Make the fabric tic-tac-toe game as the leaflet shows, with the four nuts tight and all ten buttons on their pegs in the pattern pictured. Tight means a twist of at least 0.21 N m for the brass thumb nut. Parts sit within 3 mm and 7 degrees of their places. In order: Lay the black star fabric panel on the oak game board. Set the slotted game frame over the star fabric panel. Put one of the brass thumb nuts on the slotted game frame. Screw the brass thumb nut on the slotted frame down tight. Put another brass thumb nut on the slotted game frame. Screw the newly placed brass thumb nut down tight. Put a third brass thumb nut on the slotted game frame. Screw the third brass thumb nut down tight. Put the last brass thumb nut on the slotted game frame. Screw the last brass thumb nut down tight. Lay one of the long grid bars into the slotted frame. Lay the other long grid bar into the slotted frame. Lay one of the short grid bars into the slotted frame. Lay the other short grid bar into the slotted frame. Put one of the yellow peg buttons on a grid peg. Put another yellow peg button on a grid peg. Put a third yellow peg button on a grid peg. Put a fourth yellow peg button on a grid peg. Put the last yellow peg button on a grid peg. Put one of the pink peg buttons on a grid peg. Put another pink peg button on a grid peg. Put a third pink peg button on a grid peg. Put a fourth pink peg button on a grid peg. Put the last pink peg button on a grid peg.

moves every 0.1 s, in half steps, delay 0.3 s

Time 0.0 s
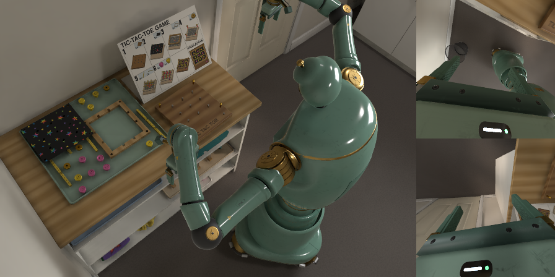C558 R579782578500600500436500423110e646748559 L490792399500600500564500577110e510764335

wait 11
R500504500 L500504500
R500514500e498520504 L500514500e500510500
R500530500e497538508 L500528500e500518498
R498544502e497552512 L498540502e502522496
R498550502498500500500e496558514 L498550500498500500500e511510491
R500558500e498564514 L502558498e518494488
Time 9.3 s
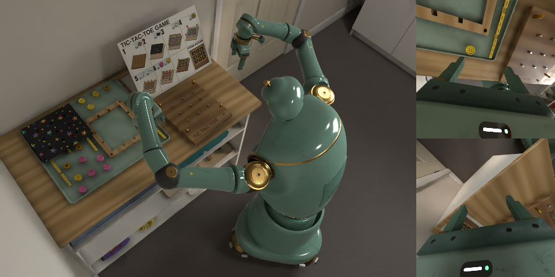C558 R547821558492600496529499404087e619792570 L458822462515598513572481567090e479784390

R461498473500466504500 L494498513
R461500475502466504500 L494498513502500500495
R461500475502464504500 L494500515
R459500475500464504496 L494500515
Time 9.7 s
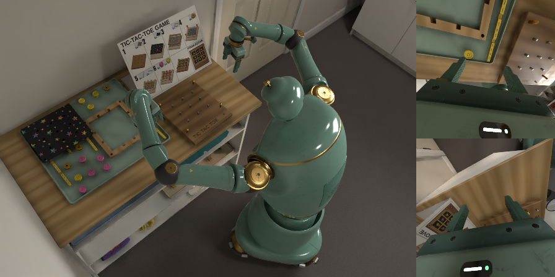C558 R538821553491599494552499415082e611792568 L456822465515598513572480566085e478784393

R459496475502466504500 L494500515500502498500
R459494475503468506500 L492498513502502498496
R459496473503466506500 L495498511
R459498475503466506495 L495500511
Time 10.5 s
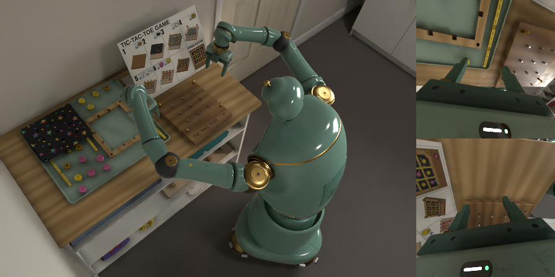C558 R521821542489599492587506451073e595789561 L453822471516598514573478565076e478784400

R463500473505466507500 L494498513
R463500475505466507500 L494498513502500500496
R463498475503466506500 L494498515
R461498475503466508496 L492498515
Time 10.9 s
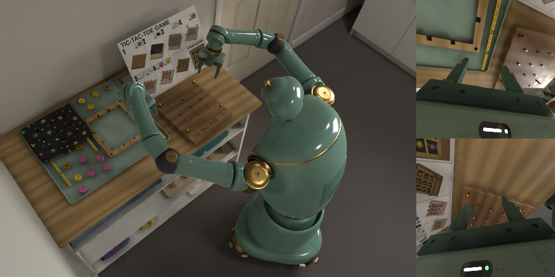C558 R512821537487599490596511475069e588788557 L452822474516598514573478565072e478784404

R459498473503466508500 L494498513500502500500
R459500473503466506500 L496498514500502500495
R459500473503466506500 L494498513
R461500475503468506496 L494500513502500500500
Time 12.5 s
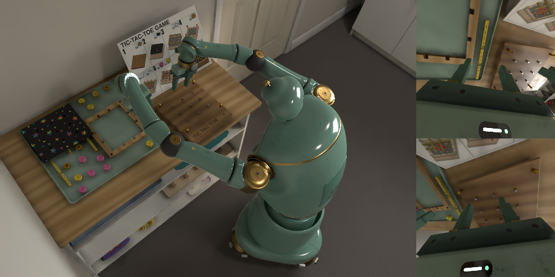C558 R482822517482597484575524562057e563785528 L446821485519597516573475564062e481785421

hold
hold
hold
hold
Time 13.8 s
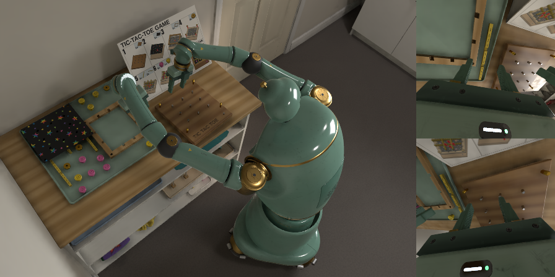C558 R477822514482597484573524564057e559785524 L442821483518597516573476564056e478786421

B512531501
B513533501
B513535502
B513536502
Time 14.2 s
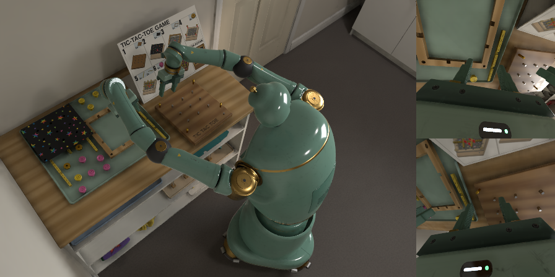C558 R467822508482597484573524564057e549785518 L432821477518597516573476564056e469785415

B514537502
B514538502
B514538501
B514536501
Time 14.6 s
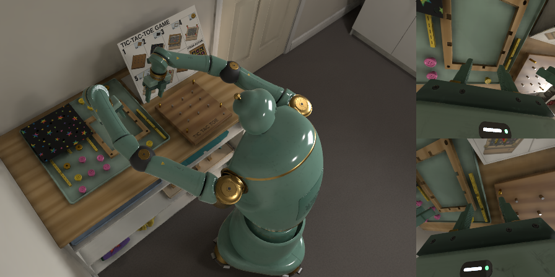C558 R453822499482597484573524564057e535785510 L418821468518597516573476564056e455786407

R502498500 B513535502
B512533502
B511531501
B511528501
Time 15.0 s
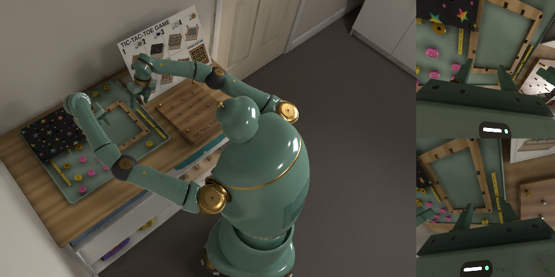C558 R438822491482597484573524564057e520785501 L403821459518597516572476565056e441786398

B510525501
B508521501
B506517501
B505513501
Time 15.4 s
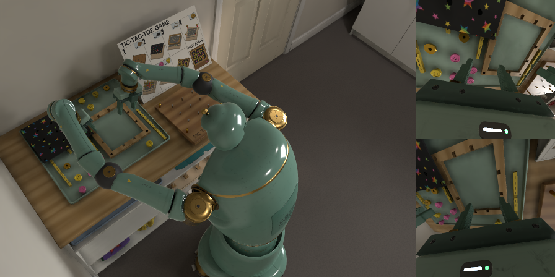C558 R426822483482597484572524565057e508785494 L392821451518597516572476565056e429786390

B503509500
B502505500
hold
B503502500
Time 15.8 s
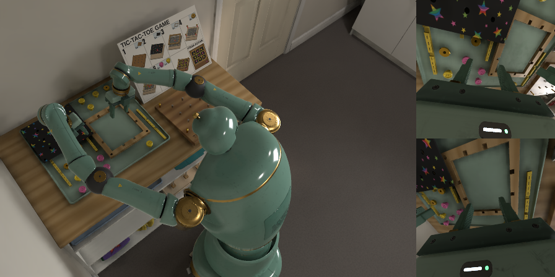C558 R420822479482597484572524565057e501785490 L385821447518597516572476565056e422785385

B505504500
B508505501
B510506501
B511508500
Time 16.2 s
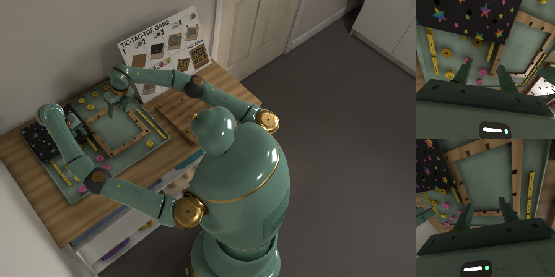C558 R418822479482597484572524565057e499785489 L384821447518597516572476565056e420786385

B512509500
B513509501
B512508501
B511507500
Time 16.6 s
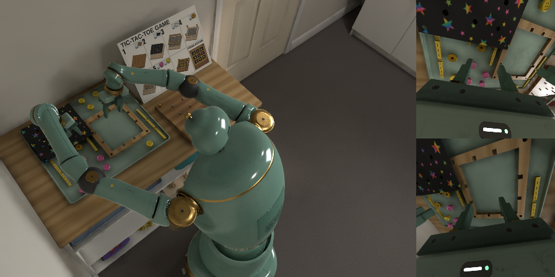C558 R413822479482597484572524565057e494785489 L379821447518597516572476565056e416786385

B510507500
B508506501
B505504501
B503502500
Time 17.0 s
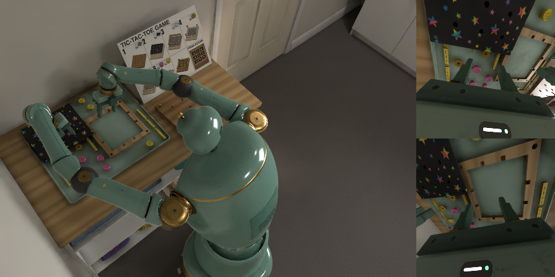C558 R407822479482597484572524565057e488785489 L373821447518597516572476565056e410786385

hold
hold
B501501500
B503502500
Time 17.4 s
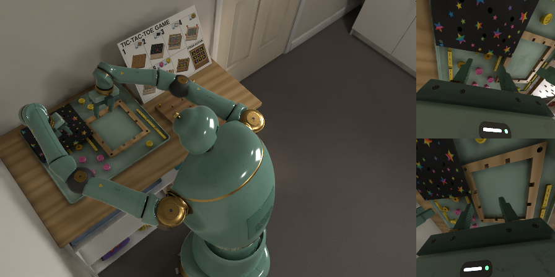C558 R404822479482597484572524565057e485785489 L370821447518597516572476565056e406786385

B504502500
B504502500
B504503501
B505504501
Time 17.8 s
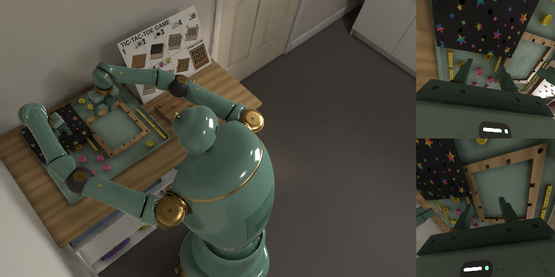C558 R403822479482597484572524565057e484785489 L369821447518597516572476565056e406785385

B506504500
B507505500
B507505500
B507505500
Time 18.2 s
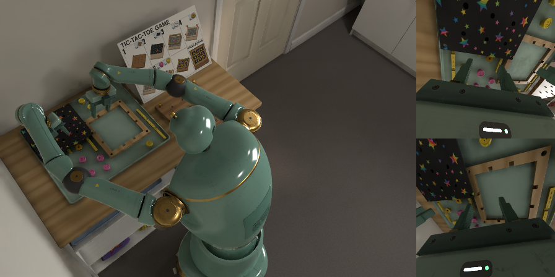C558 R401822479482597484572524565057e481785490 L367821447518597516572476565056e403785385

B508505501
B509506501
B509506500
B509506500
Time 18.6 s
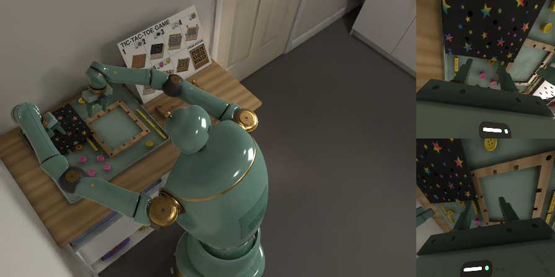C558 R397822479482597484572524565057e478785490 L363821447518597516572476565056e400786385

B509506501
B509507501
B509507500
B509506500
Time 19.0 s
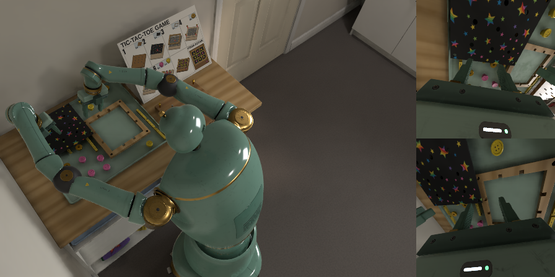C558 R392822479482597484572524565057e473785490 L358821447518597516571476566056e395786385

B509506500
B509506500
B508506501
B508506501
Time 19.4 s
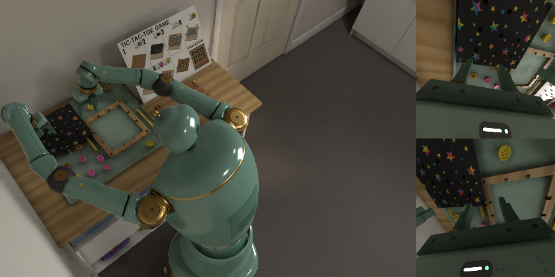C558 R388822479482597484572524565057e468785490 L353821447518597516571476566056e391786385

B508505500
B508505500
B507505501
B506505501
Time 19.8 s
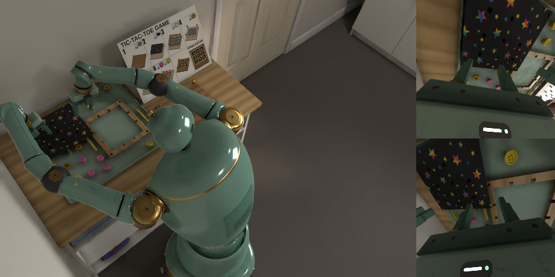C558 R383822479482597484572524566057e464785490 L349821447518597517571476566056e386786385

B505504500
B505503500
B505503500
hold
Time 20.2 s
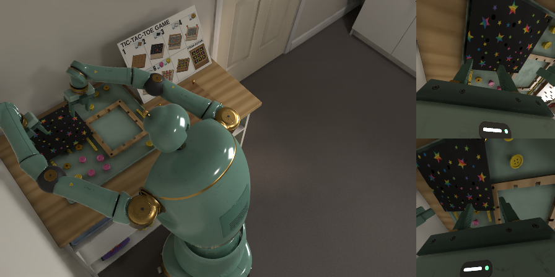C558 R379822479482597484571524566057e460785490 L345822447518597517571476566056e383786385

B502502500
B502502500
hold
hold
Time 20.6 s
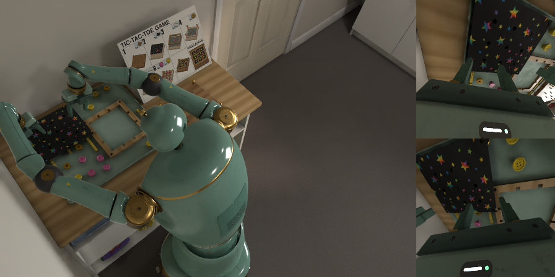C558 R377822479482597484571524566057e458785491 L343822447518597516571476566056e381786385

hold
hold
hold
hold
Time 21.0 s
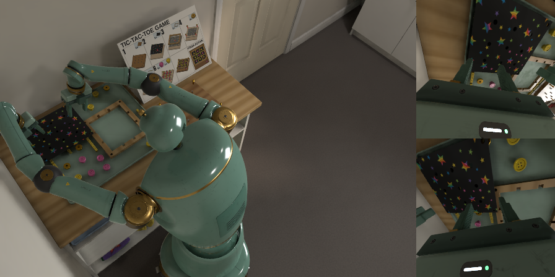C558 R377822479482597484571524566057e457785490 L343822447518597516571476566056e380786385

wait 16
R500504500 L498504502
R496510502502500502500 L495510505502500502500
R489522505504502504500 L491522509504502504500
R487532507505502505500 L487530511505502505500
R485538506505502505500 L482540512507502505500
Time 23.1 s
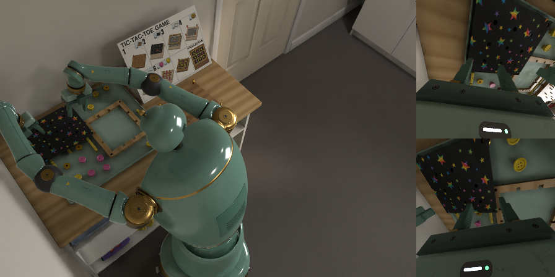C558 R377823479482597484571524566057e457785490 L343822447518597517571476566056e380786386

R483540506507502505500 L480542514507502507500
R485536504507502507500 L482540512507502507500
R489532505505502507500 L487532511505502505500
R491522505504502504500 L489524507504502504500
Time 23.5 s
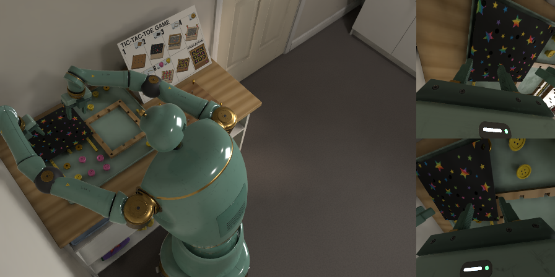C558 R374830481479597487572524566057e457789491 L339830450515597520573475564056e379790386

R492514503 L493516505
R496506500 L498506502502500502500
hold
R502498500
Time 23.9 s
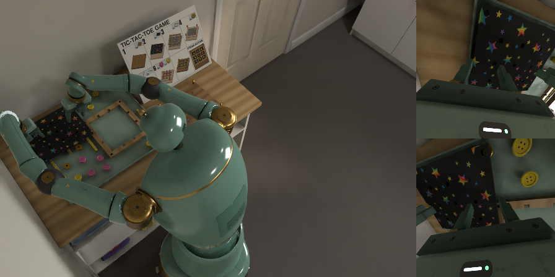C558 R371836482475597491572524565057e456793492 L336836452512597523575476562056e379794387

hold
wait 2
R502496498
hold
R502496498
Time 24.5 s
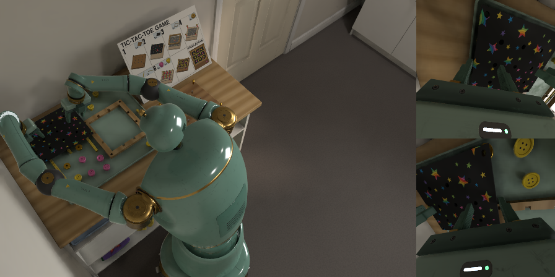C558 R371837482475597491572524565057e456794491 L336837452511597524575476562056e379795387

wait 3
R502500500 L500500500
R500504500 L502504500
R500508500 L502506500
R500510500 L502506498
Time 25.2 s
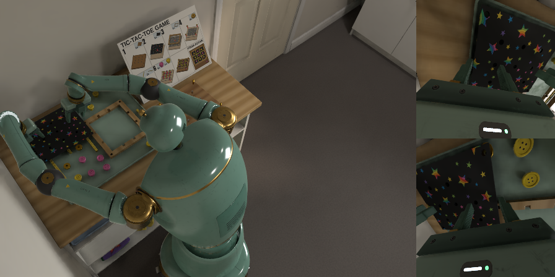C558 R371836482475597491572524565057e456794491 L336837452511597524575476562056e378795387

R502512502 L502506500
R502512502 L502508500
R500512500 L502508500
R500510500 L502506500
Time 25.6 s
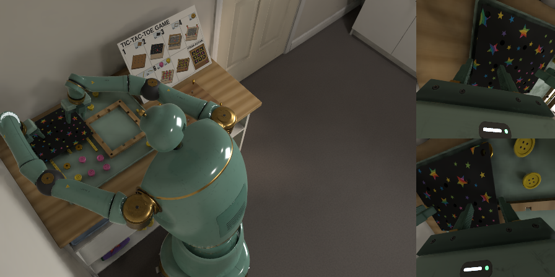C558 R371838482475597491572524565057e456795491 L336838452511597524575476562056e378795386

L502502500
hold
hold
hold
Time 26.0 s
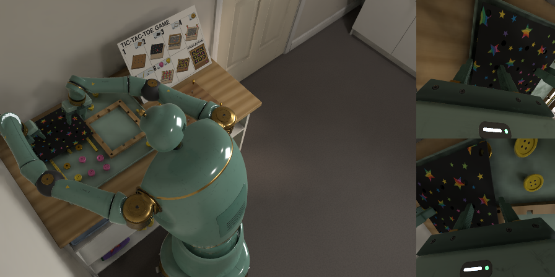C558 R370841482475597491572524565057e456796492 L336840452511597523575476562056e378796386

R500498498 L500502500
R498498496 L500504500
hold
hold
hold
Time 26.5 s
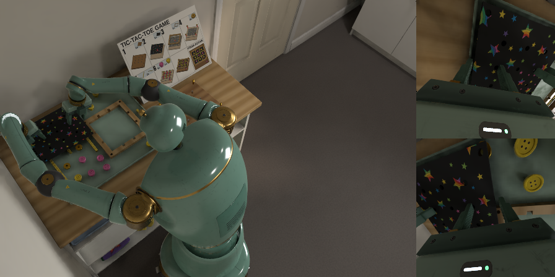C558 R370841482475597491572524565057e456796492 L336841452511597524575476562056e378797386

hold
R498498498 L504498500
R498498496 L506498501
R496498496 L506498503
R496498496 L506498503
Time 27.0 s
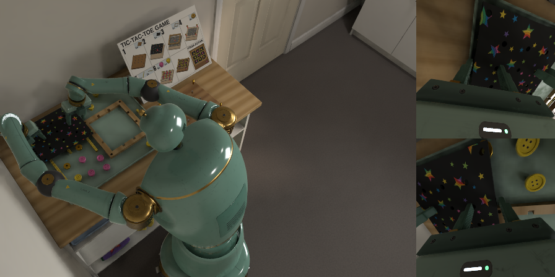C558 R370841482475597491572524565057e456796491 L336841453511597524575476562056e378797386

R496498496 L505498505
R497498494 L507498505
hold
hold
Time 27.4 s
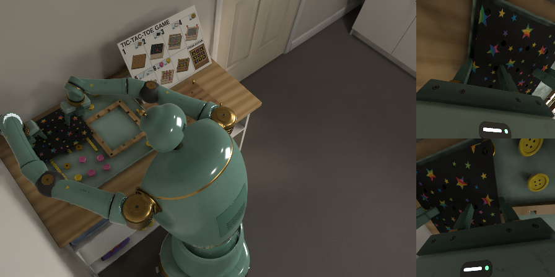C558 R369841481476597491572524565058e455796489 L337841453511597523575476562056e378797386

hold
L505498505502502498500
hold
hold
hold
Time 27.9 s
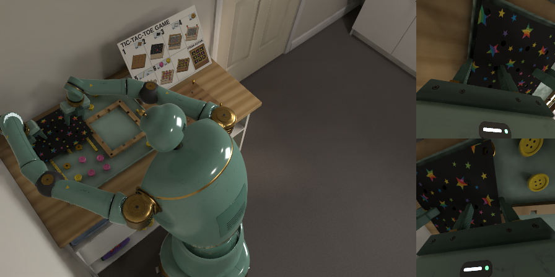C558 R369841481476597492572523565058e454796488 L337841453510597523575477562057e378797386

L507498505
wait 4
R499496494 L507494505
R499494494 L507492505
R499490494 L507490505
R499486494 L507486505
R499484494 L505482505
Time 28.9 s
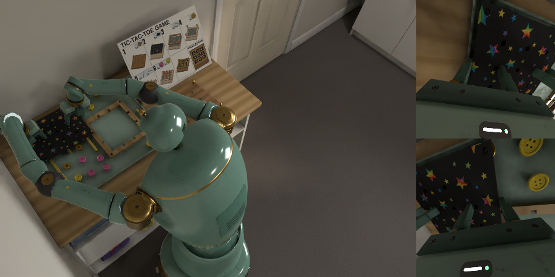C558 R369841481476597492572523565058e454796488 L337841453511597523575477562057e378797386

R499482494 L507480505
R499478494 L507478505
R499476494 L507476505
R499476494 L507476505
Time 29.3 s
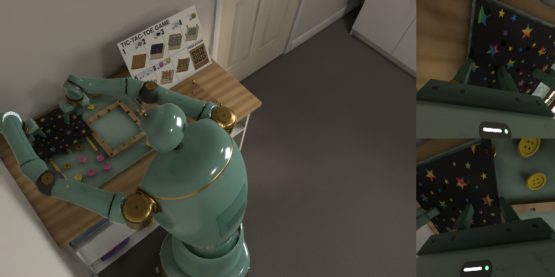C558 R369838481476597492572523565058e454795487 L337838453511597523575477562057e378796386

R499478494 L507476505
R499478494 L505478505
R499480494 L507480505
R499484494 L507484505
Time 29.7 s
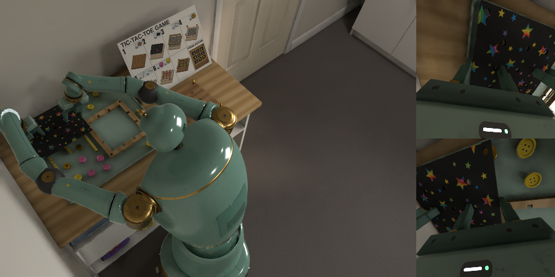C558 R369834481476597492572523565058e454792486 L337834453511597523575477562057e379794387

R499488494 L507488505
R499492494 L507490505
R499494494
hold
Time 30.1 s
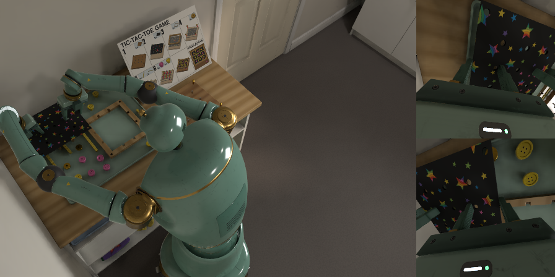C558 R369831481476597492572523565058e454790484 L337831453511597523575477562057e379792388

hold
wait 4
B499499500
B498498500
B498497500
